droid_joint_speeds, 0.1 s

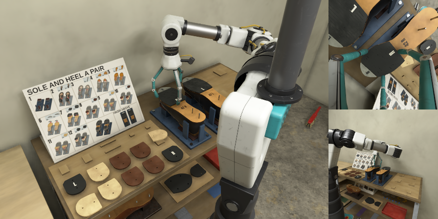R joints 50 67 -44 110 -100 103 128, 427 -317 132, -4 2 -100, 4 100 2, 107, tips 0 -60 199, 50 28 200, -54 31 200. Torso joints 365. Base. Camera -67 510 823, 42 -66 -62, -84 -54 0

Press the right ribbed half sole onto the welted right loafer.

[-0.02, 0.02, 0.00, 0.03, 0.01, -0.02, 0.01, 0.47, 0.005, -0.131, 0.003, 0.133, 0.076, 0.010, -0.194, 0.119, 0.019, 0.000, 0.000, 0.000, 0.00]
